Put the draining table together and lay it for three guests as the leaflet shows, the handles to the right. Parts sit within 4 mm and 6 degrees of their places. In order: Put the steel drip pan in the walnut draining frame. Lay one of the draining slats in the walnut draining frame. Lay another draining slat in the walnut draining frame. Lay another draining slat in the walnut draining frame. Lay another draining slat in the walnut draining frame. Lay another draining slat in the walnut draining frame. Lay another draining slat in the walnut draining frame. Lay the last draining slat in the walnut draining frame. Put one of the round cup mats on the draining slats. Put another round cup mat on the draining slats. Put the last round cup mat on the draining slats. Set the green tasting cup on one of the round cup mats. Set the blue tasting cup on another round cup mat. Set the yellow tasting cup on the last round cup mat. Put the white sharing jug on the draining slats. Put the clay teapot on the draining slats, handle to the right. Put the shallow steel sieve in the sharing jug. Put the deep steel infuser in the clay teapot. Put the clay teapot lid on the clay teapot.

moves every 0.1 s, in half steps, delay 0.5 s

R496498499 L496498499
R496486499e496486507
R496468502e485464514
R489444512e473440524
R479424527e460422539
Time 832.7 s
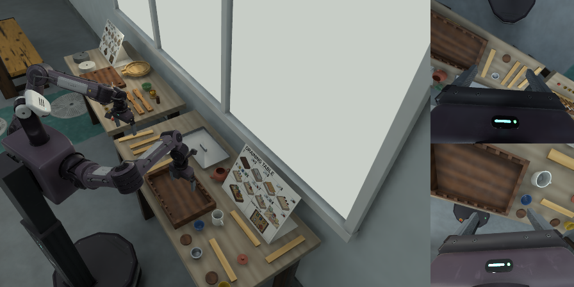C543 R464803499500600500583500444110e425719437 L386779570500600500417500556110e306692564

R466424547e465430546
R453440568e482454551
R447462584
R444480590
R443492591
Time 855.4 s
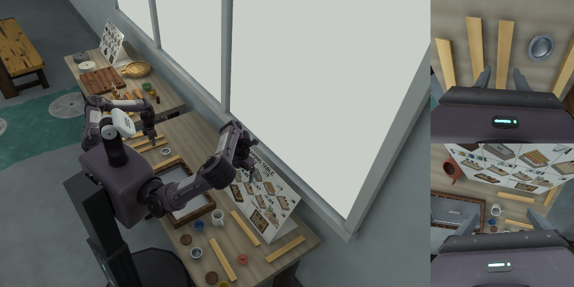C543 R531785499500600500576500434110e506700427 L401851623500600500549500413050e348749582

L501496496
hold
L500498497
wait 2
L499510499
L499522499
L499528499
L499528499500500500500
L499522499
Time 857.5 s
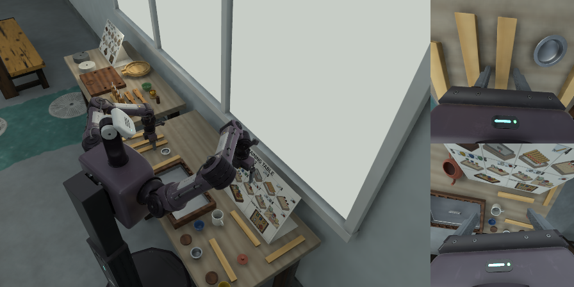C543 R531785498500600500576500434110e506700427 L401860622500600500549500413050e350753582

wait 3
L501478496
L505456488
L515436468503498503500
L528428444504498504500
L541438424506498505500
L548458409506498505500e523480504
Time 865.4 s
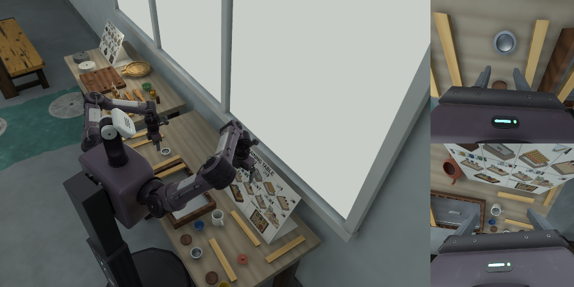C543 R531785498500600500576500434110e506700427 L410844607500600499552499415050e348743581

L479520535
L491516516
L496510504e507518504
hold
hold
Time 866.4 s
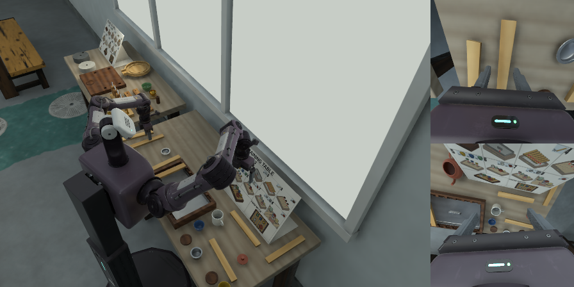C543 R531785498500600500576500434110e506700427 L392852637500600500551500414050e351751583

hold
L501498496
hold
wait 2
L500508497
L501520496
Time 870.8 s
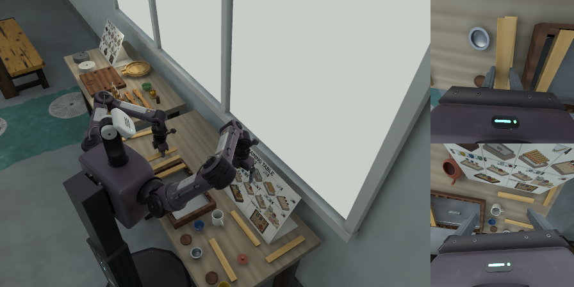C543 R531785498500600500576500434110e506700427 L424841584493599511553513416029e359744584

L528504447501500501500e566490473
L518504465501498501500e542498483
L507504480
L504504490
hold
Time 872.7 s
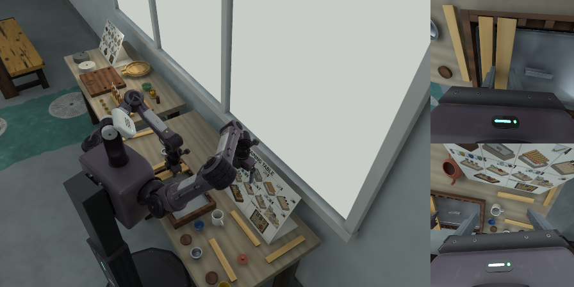C543 R531785498500600500576500434110e506700427 L442844551487598516553521418029e400737576

L497508500500502500500
L501506501
L504502501
L501502501503500497500
L500504500502500494500
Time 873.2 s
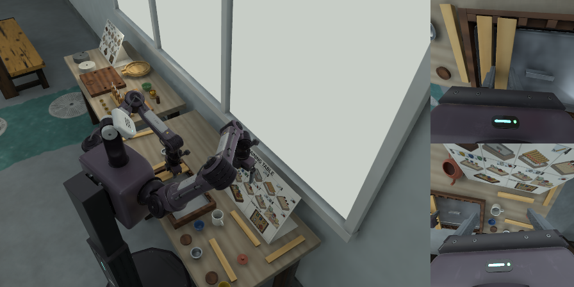C543 R531785498500600500576500434110e506700427 L442846552487598516553521418029e400738576

L498502496
L498500493497500497500
L498504496490500494500
L497506497484500488500
L497506497482500487500
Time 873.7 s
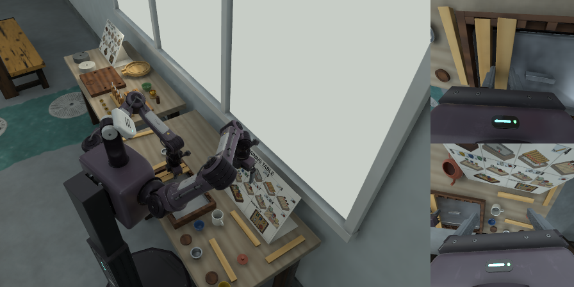C543 R531785498500600500576500434110e506700427 L443848552488598517552521417029e401739576

L496506499482500490500
L497506500488500492500
L496506502493500496500
hold
L497500500499500499500
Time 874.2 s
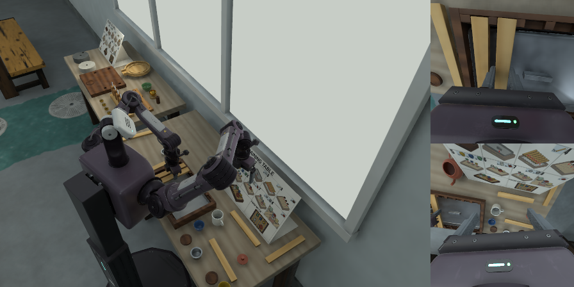C543 R531785498500600500576500434110e506700427 L443849551495599509554510416029e395740579

hold
hold
L497502500500500500515
L497500500500500500508
hold
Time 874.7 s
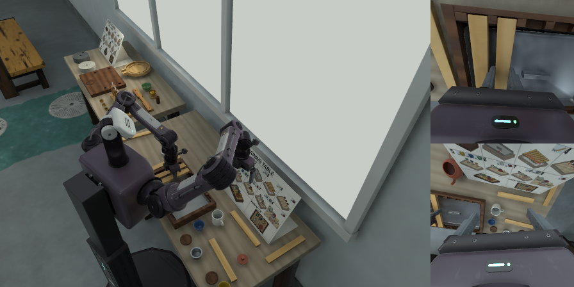C543 R531785498500600500576500434110e506700427 L443850552500600500554500416029e387742582

hold
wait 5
L499500499
hold
hold
hold
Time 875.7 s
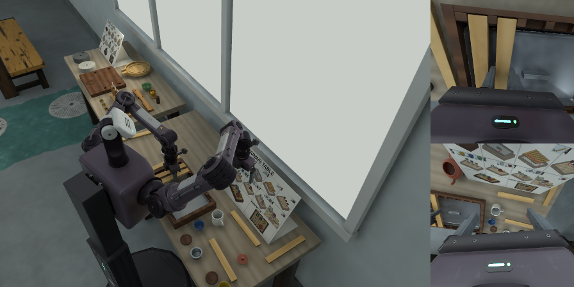C543 R531785498500600500576500434110e506700427 L442850552500600500554500416033e387742582

hold
L497480500
L496464502
L492466509
L486478525
L471488557500498500500
L458496586500496500513e438490507
L452500599500496500500
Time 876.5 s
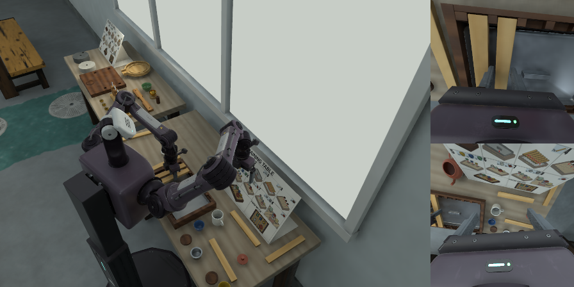C543 R531785498500600500576500434110e506700427 L442850552500600500554500416037e386742582

L451502598500496500500
L456512589e449522503
L463522572500498500500e465532504
L474526547
L486526525
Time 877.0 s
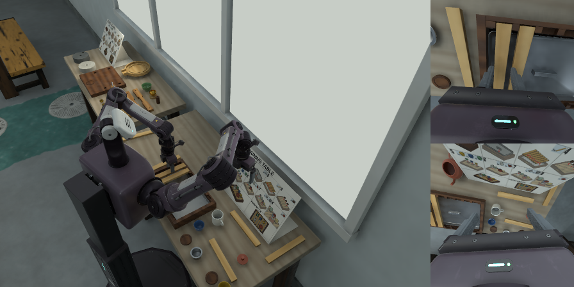C543 R531785498500600500576500434110e506700427 L437844564500600500555500417037e375738583

L495520509
L499512501
hold
hold
hold
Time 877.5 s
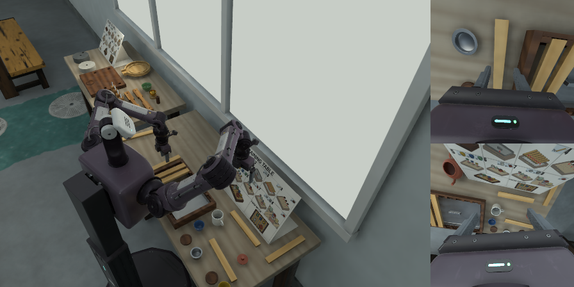C543 R531785499500600500576500434110e506700427 L426848585500600499557499418050e361742584

hold
hold
L501498499
hold
L500500497
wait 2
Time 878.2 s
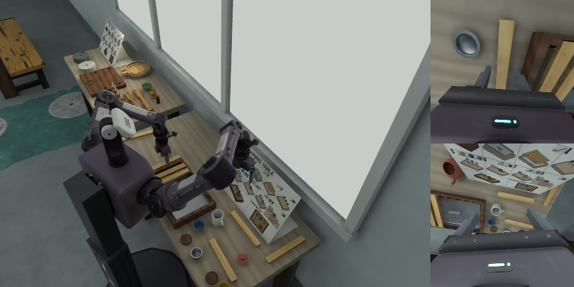C543 R531785498500600500576500434110e506700427 L425851587500600500557500418050e361744584

L499510499
L499522499
L499528499
L499528499e506530502
L499522499e507528501
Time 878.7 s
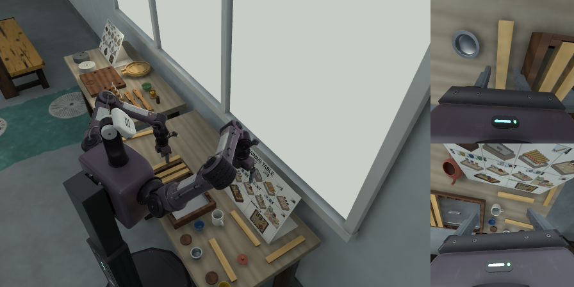C543 R531785498500600500576500434110e506700427 L426852587500600500557500418050e362744584

L499516499e507518501
L499506499e504508501
L499502499
hold
hold
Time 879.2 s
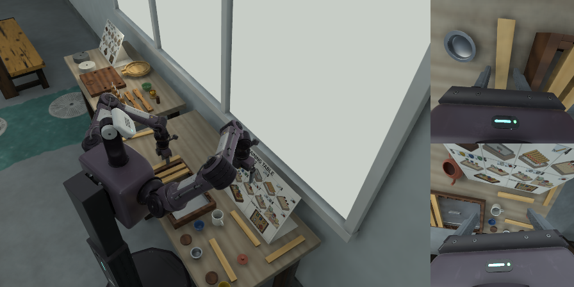C543 R531785498500600500576500434110e506700427 L426857587500600500557500418050e363748584

L499498499501500501460
L499498499501500501460
L499498499500500500460
hold
L499498499500500500460
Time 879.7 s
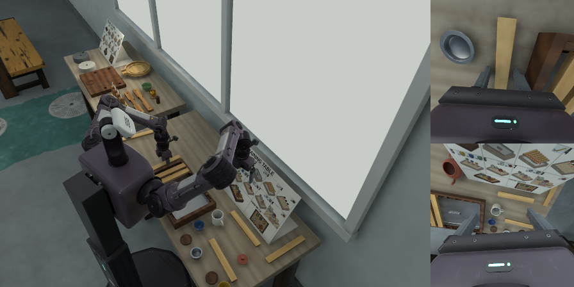C543 R531785498500600500576500434110e506700427 L426860587500600500557500418050e363750585

hold
hold
hold
hold
hold
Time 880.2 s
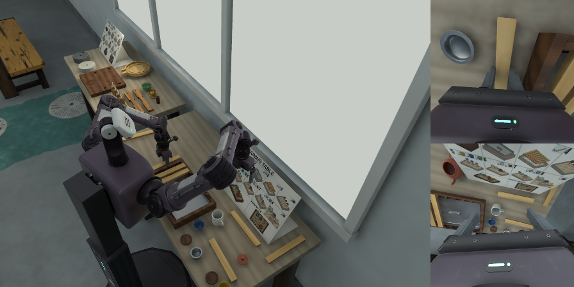C543 R531785498500600500576500434110e506700427 L426860587500600500557500418029e364750585

L499478499
L498456496
L505436486
L511426472503500503500
L524436449506500505500
L535458427507502507500e564472498
L541476411509502508500e590484495
L547488402510502509500e610484488
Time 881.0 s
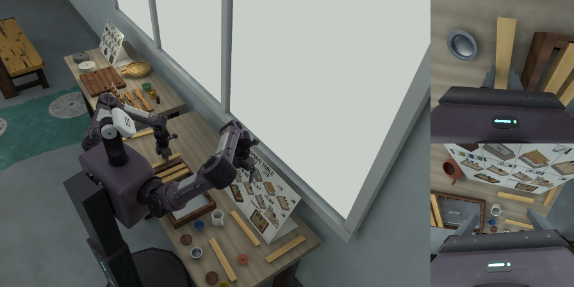C543 R531785498500600500576500434110e506700427 L426855587500600500557500418029e362748584

L546496399510504509500e625470474
L545500404509504508500e629466457
L539504414507502507500e609480455
L532504427506502505500e592490453
L522506448504502504500e570488458
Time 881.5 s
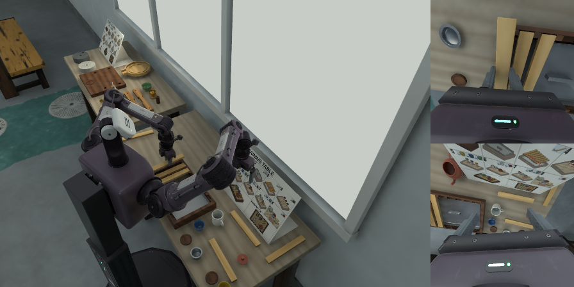C543 R531785498500600500576500434110e506700427 L435841568494600507556509418029e372741584

L512506468503500503500e546494469
L505506483
L502506491
hold
hold
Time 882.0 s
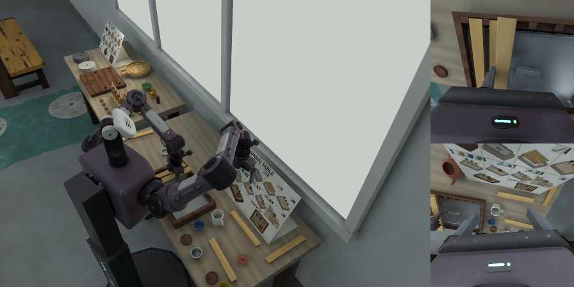C543 R531785498500600500576500434110e506700427 L447842545488598515553520417029e404735573

hold
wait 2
L496498502
hold
hold
L496500499
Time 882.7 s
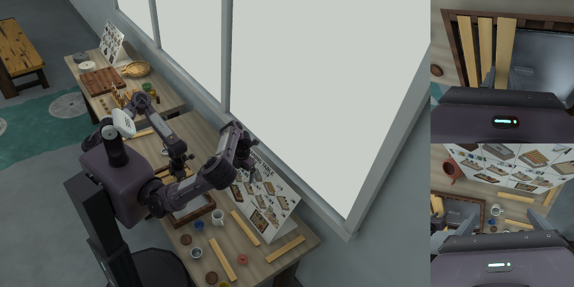C543 R531785498500600500576500434110e506700427 L448844542487598516553521418029e410734569

hold
hold
L499504499
L499508499501500501500
L497510500
L497510500
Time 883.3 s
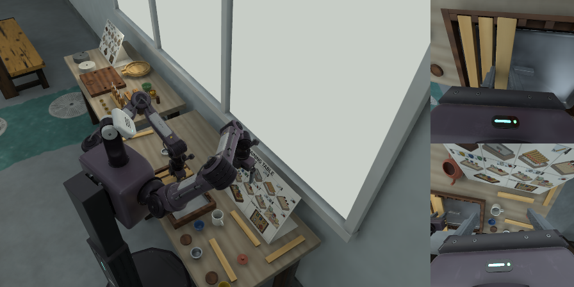C543 R531785498500600500576500434110e506700427 L448844542487598516553521418029e410734569

L497510500
L500506500
L503502503
L503502503500500497500
L500504500501500496500
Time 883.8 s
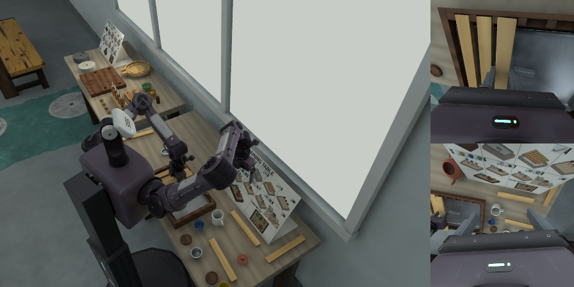C543 R531785498500600500576500434110e506700427 L448846542486598517553522418029e411736569

L499504499501500496500
L501502496
L500502494496500496500
L498504496487500491500
L497506497482500487500
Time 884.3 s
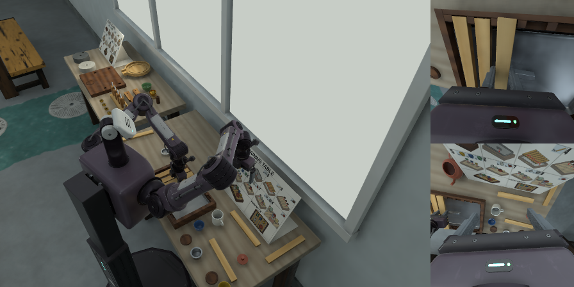C543 R531785498500600500576500434110e506700427 L449847542487598517553521418029e412737569

L497508497481500486500
L496506499482500490500
L496504499490500494500
L497504500496498496500
hold
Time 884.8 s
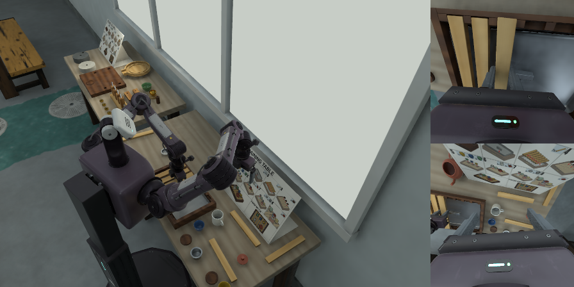C543 R531785498500600500576500434110e506700427 L449849542491599513553516417029e409738571

hold
hold
L497500500500500500514
L497500500500500500508
hold
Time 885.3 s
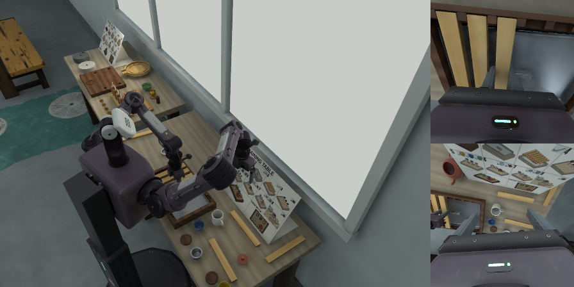C543 R531785498500600500576500434110e506700427 L449850542500600501554501416029e399740577

hold
hold
hold
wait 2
L497480500
L495464503
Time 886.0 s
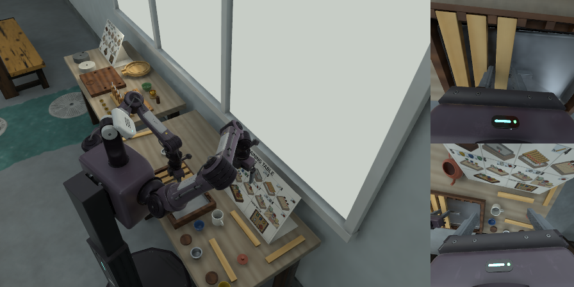C543 R531785498500600500576500434110e506700427 L449850542500600500554501416037e399740577

L478464528
L459472555500502500500e437474517
L441482579500504500500e416476519
L432488595500504500513e398490522
L428492599500504500500e392514519
L427494598500506500500e386534514
L427496598e398530503
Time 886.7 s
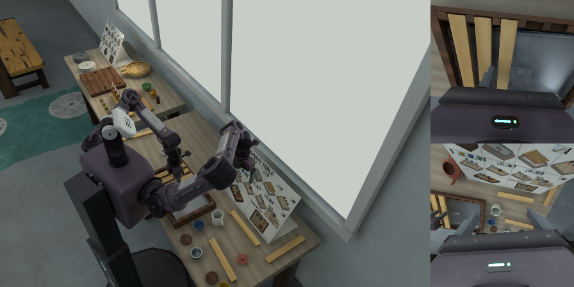C543 R531785498500600500576500434110e506700427 L447845544500600501554501416037e394736578

L428498599500504500500e415516494
L430498601500504500500e423524490
L429498598501504501500
L428498596501506501500
L429498598
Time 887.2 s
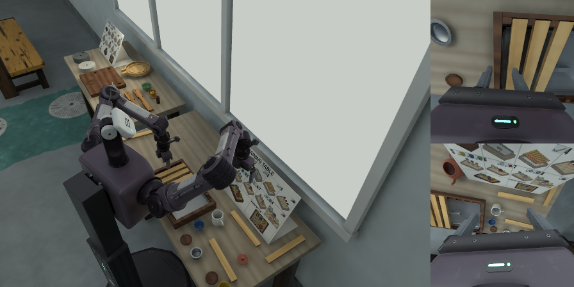C543 R531785498500600500576500434110e506700427 L429841569500600500551500414050e365737583

L429500598500504500500
L431502599501506501500
L431504599
L429506598501504499500
L429508598501504499500e516522509
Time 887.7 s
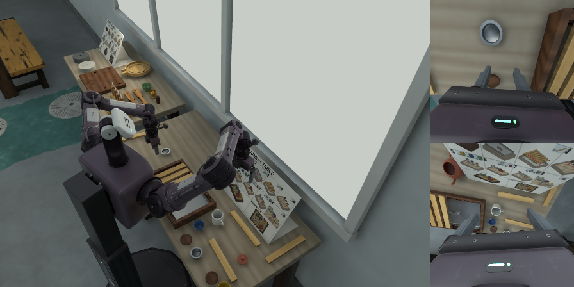C543 R531785498500600500576500434110e506700427 L409841597500600500547500412050e344742580

L431512593501504501500
L438520584501504501500
L449522575503504500500e549528517
L463524550501504501500
L479524527
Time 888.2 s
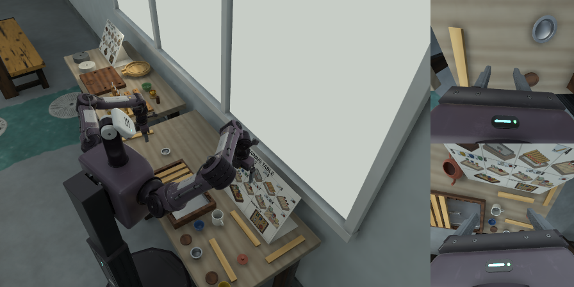C543 R531785499500600500576500434110e506700427 L390843625501600500543499410050e339745578

L491516513
L496510502
L500504497
hold
hold
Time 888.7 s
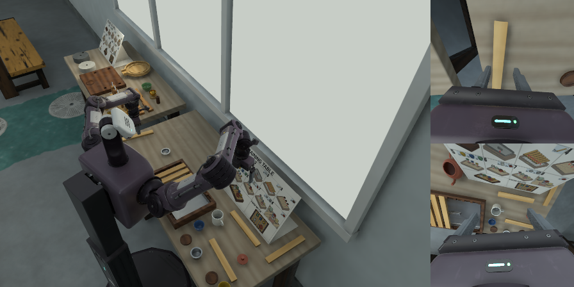C543 R531785499500600500576500434110e506700427 L374849647500600499540499408050e348751582

hold
hold
L501498496
L502496494
L502496494
hold
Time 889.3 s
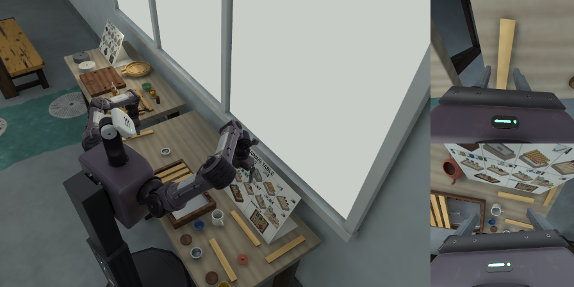C543 R531785499500600500576500434110e506700427 L373852649500600500540500408050e351753583

hold
L501510496
L501522496
L500526497
L501526499
L501520496
L501514496
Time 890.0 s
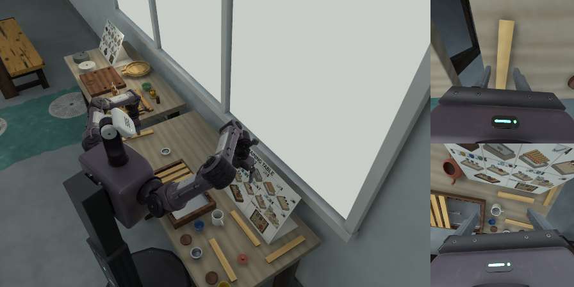C543 R531785499500600500576500434110e506700427 L373852649500600500540500408050e351753583

L498506496
L500502497
hold
L500498497501500499460
L500496497501500499460
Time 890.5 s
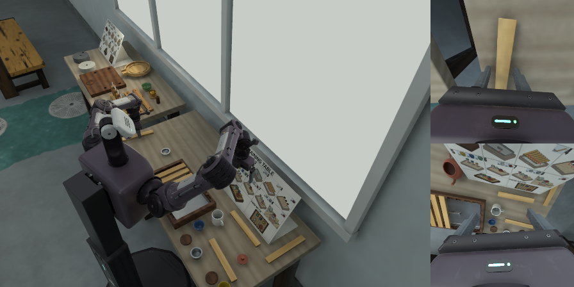C543 R531785499500600500576500434110e506700427 L374859649500600500540500408050e353757583

L500496497500500500460
hold
L500498497500500500460
L498498496500500500470
hold
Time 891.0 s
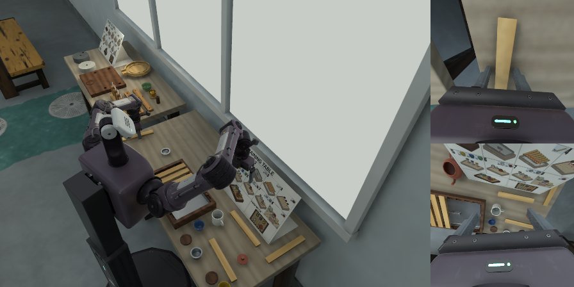C543 R531785499500600500576500434110e506700427 L373860649500600500540500408050e353757583

hold
hold
hold
hold
hold
hold
